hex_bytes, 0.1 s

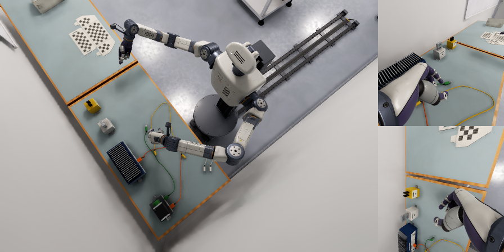R -378 1243 731, -12 27 -95, -46 84 30, 13, tips 15 27 124, 15 67 126, 6 43 74, -10 40 66, -21 39 59. L -140 1270 286, -3 84 55, 100 -2 9, 13, tips 15 -27 125, 15 -66 125, 7 -44 74, -10 -40 66, -21 -39 59. Base. Camera 1450, 5 97 24, 100 -5 0

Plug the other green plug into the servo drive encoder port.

800800800800800800DC88008008008008008008008008008008008008008008007897628D282F833843DD7800800800800800800800800800800800800800800800800800800
